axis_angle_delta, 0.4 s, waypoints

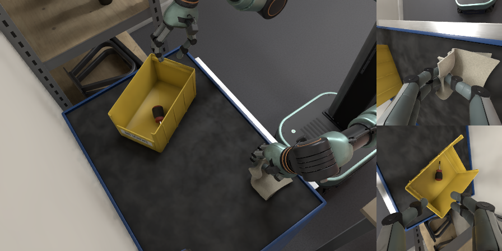R 708 -231 191, 45 4 -89, 88 -18 44, 43, tips 0 -31 145, 12 30 147, -12 30 147. L 668 114 57, 6 -48 -87, -10 87 -49, 2, tips 0 18 143, 12 -1 146, -12 -2 148. Camera 961 331 878, -21 -44 -87, -83 56 -8

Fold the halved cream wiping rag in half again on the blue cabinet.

right position: 0.0 0.1 0.0; gripper: 4.3; index: 0.0 0.0 0.0; middle: 0.0 0.0 0.0
left position: -0.3 2.5 -0.4; rotation: -0.99 -0.08 0.09 8.5; gripper: 0.0; thumb: 0.0 -2.7 -1.4; index: 0.0 2.0 -1.3; middle: 0.0 2.6 -1.6
